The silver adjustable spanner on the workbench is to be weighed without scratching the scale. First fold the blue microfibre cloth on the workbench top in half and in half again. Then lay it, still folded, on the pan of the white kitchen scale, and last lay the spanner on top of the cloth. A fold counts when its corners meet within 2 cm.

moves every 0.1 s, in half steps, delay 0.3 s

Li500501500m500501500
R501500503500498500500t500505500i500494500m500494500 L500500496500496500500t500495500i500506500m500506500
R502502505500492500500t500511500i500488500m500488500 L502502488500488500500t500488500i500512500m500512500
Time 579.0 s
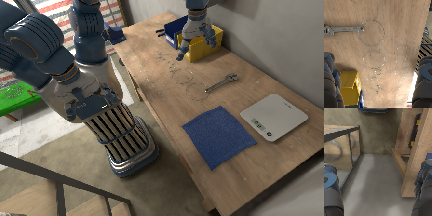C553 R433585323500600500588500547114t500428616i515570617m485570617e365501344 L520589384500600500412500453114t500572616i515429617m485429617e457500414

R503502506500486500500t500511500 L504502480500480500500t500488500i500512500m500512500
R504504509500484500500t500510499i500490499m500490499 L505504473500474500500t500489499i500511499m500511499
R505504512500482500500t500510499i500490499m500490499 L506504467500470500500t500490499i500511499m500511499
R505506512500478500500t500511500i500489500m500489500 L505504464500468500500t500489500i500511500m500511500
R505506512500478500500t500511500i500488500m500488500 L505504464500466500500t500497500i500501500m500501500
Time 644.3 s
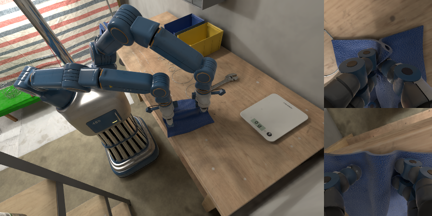C553 R487653351506600503489497599043t500465616i515531617m485531617e408587358 L525648359500600503505503400000t500511618i516492620m485491620e461558383

Ri500495500m500495500
R499508502504500500500i500495500m500495500
R499510502504500500500i500495500m500495500
R501510503504500500500i500495500m500495500
Ri500495500m500495500
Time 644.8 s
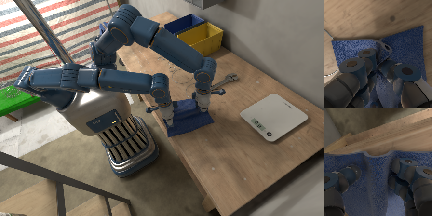C553 R487653352506600505488496599038t500464616i515525617m485525617e407587358 L525648359500600503505503400000t500511618i516492620m485491620e461558383

Ri500495500m500495500
Ri500495500m500494500
R501508503i500495500m500494500
Ri500494500m500494500
R501510503503500499500i500494500m500493502
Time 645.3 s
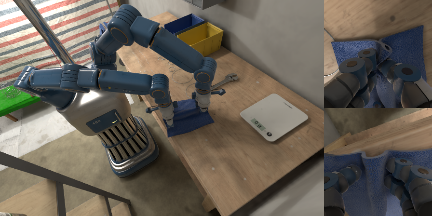C553 R487653352507600505489495599032t500465615i515519618m485519618e407587357 L525648359500600503505503400000t500511618i516492620m485491620e461558383

Ri500493503m500492502
Ri500493502m500492500
Ri500493500
R500512500m500495498
Ri500497498
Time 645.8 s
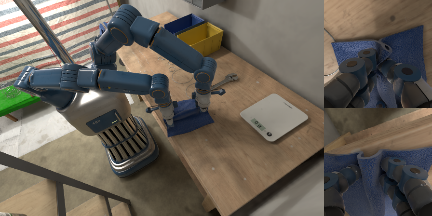C553 R487653352507600506489495599024t500464616i515510620m485511620e407587357 L525648359500600503505503400000t500511618i516492620m485491620e461558383

Ri500502501
hold
hold
Rt500502500i500502501m500502501
Rt500507498i500497498m500497498
Rt500512497i500492496m500492496
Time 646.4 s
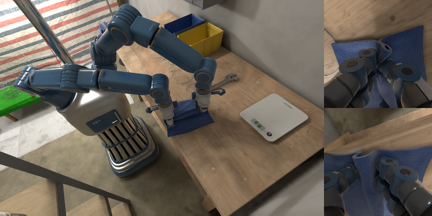C553 R487653352507600506489495599019t500465616i515506619m485506619e407587357 L525648359500600503505503400000t500511618i516492620m485491620e461558383

Rt500513496i500491495m500490495
Ri500492496
Rt500510497i501491494m500490494
Rt500508498
R500492500t500508498 L500494500
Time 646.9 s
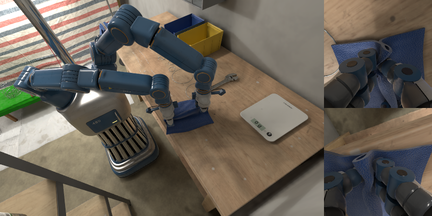C553 R487654352507600506489494599001t500476613i515499615m485500615e407587357 L525648359500600503505503400000t500511618i516492620m485491620e461558383

R500472500 L500484500
R499456502i500493495 L499478502
R497448501 L499474502
R497460501t500508497 L499482502
R500482500 L500492500
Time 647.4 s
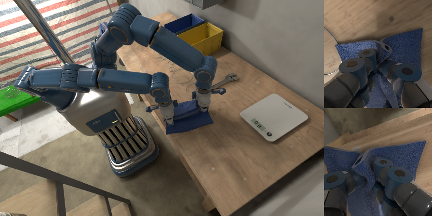C553 R487649352507600507488494599000t500478613i515499615m484498614e407585358 L525645359500600503505503400000t500511618i516492620m485491620e461557383

hold
Rm500493495
Ri500492494 L499500502
R499492502 L499494502
R500474500 L499474502
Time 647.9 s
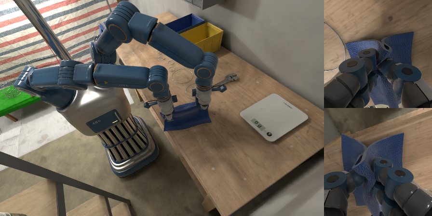C553 R487644352507600507488494599000t500478613i515499615m484498614e407583358 L525643358500600503505503400000t500511618i516492620m485491620e460556384

R503454499498498499500 L502454501497500501500
R504446497489494499500 L504446502489494499500
R508450493480492499500 L505450503482488495500
R512462490472488497500 L510462503474484493500
R514474487469486495500 L512476504471484494500
R515480488469486495500 L512484504470482493500
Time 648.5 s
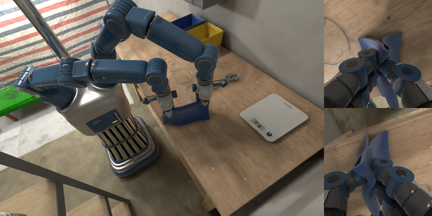C553 R488634351508600502486499599000t500478613i516499615m484498614e407581362 L526633359501600498508498400000t500511618i516492620m485491620e458550389

R515484488469486495500t500508496 L510486503470482493500
R514486487467486494500 L510486503470482493500
R515486485467488494500 L512488499470484493500
R516488482467490494500 L511490497470484493500
R517494480467490494500 L512494490468486492500
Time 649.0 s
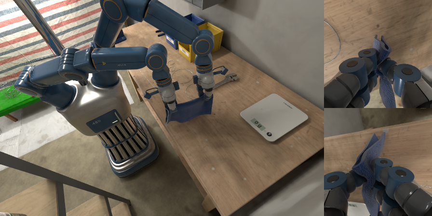C553 R492628348513596475474528592000t500478614i515499615m484497614e407576368 L529628360509596472523471407000t500511618i516493619m485491620e457543401

R516498474468492492500i500493495 L514498487467490489500
R516502470466494491500 L515502481467492489500
R518508466465496489500 L516508470468494488500
R518516466468498488500 L518514466468498488500
R512524473471498487500 L512524473471500487500
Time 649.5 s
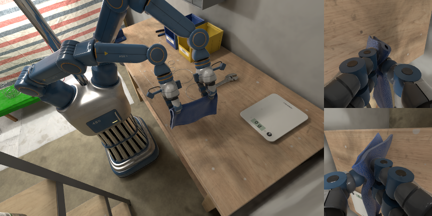C553 R496626342522583448469556577000t500478614i515498614m483497614e407574373 L532626357521582447530443424000t500511618i517493619m485491620e459542411

R504532488476500490500 L506532489476500490500
R492536516489500494500 L492536519
R484538539500500500500 L484538539500500500500
R480536546505500503500 L479536543504500500500
R480536546507500504500 L479536543505500503500
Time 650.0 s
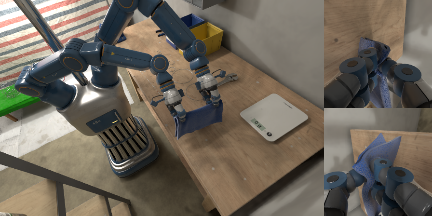C553 R499633336530564430474577559000t500478614i515498614m483497613e408575379 L535633352530565430525424441000t500511618i517494619m485492620e467547417

R481534544508500502500 L482536543507500504500
R480532542508500502500 L482534543507500504500
R481530540509500505500 L480532542507500504500
R484530539509500505500 L482528538509500505500
R485526533507500504500 L485526533508500502500
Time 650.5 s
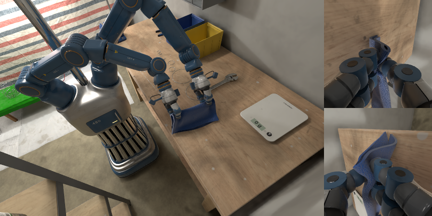C553 R494643348529568433473573563000t500478614i515498614m483497613e408573384 L530643363529568433527427437000t500511618i517494619m485492620e467547420

R489520526505500503500 L489520526506500501500
R493510512 L495510513504500502500
R498502504 L498502504
hold
hold
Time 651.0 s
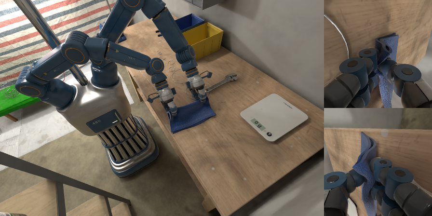C553 R490650356527573438470568567000t500478614i515498614m483497613e408573386 L526650372527573437528432433000t500511618i517494619m485492620e468548421

hold
R500500500t500507497i500498498m502500500 Lt500487491i498506497m500508496
Rt500502500i500512503m502513504 Lt500500496i498495499m500497498
Rt500498502i500522504m501523505 L500500500t500512498i498486499m500488498
Rt500497502i500524502m502524503 Lt500514498i498483499m500485498
Rt500496502i500522501m501524500 Lt500515499i498482499m501483498
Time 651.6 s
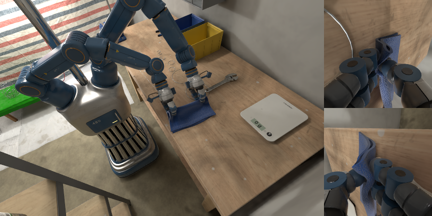C553 R490650356527573438470568567000t500478614i515499615m483497614e408573386 L526650372527573438529432432000t500511618i517493619m485491620e468548421

Ri500513500m501515500 Lt500509500i499488499m501489499
Rm500508500 Lt500503500i500494499m500495499
Ri500502501m500503501 Li500498500m500499500
hold
hold
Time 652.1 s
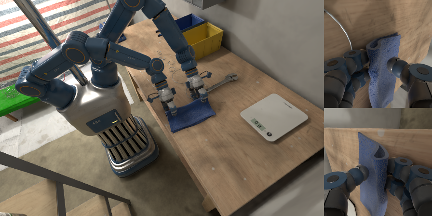C553 R490650356527573438470568567024t500475616i516522617m485522616e408573386 L526650372527573438529432432026t500526616i515477617m485477617e468548421

Li500501500
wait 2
R493488514502500501500t500496500i500504500m500504500 L495488513502500501500t500505500i500495500m500495500
R486478527506502501500t500493500i500507500m500506500 L488478527504500502500t500510500i500490500m500490500
R476468533509504500500m500506500 L484468535508502502500
R465464527511506501500 L486466531511506501500
R450464505516512499500 L493468517516514499500
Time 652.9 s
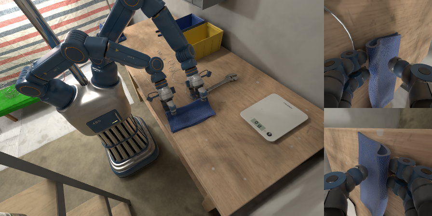C553 R489647359526575439470566569031t500472616i516526618m485526617e406570387 L525647375526574438529433432032t500529616i515473617m485474617e466545423

R435466482522518498500 L499474502522520496500
R425468470523522499500 L502476492525524495500
R425468467523522499500 L503476490525526495500
R425466467524524497500 L504476493525526495500
R424466464526524498500 L504476493525528495500
